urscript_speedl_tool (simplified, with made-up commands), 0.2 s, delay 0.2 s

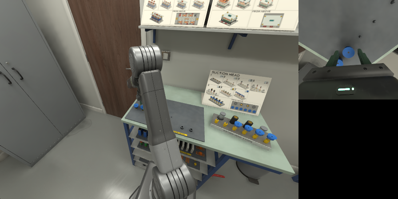R -52 600 664, 0 100 0, 43 0 -90, 60. Base. Camera 1533, 0 63 78, 100 0 0

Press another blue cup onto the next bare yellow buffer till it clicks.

speedl(in_tool([0.003, 0.000, 0.022, 0.00, 0.00, 0.00]), a=5)
rq_move(116)
set_base([0.000, 0.000, 0.00])
